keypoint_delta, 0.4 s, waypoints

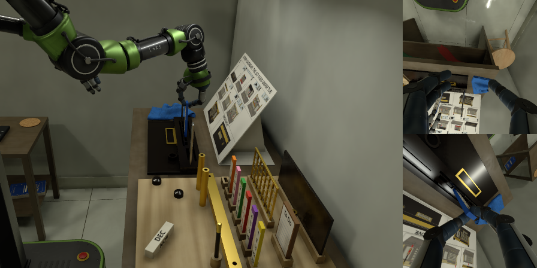R -9 464 1068, -20 91 35, -83 -35 43, 13, tips 0 -7 144, 12 8 146, -12 37 146. L -350 464 1173, 47 88 6, -14 1 99, 67, tips 0 42 146, 12 -41 147, -12 -42 147. Base. Camera 1423, 4 48 88, 100 -7 0

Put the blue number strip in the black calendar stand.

R499506500490496506512505495t500509496i500482491m500500500 L500500500501500495499500504t500500500i500500501m500500500 B500500500
